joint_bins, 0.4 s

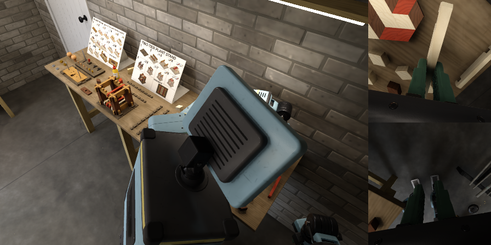R joints 110 37 -99 106 -90 82 -110, 458 -150 112, 0 0 -100, 0 -100 0, 17. L joints 107 49 -93 81 -90 87 -85, 556 343 122, 1 0 -100, 88 -47 0, 11. Torso joints 472. Base. Camera -6 -331 1076, 10 67 -74, 99 -15 0

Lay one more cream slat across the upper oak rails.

128 128 128 128 128 128 128 40 130 171 132 174 128 133 186 0 128 128 128 128
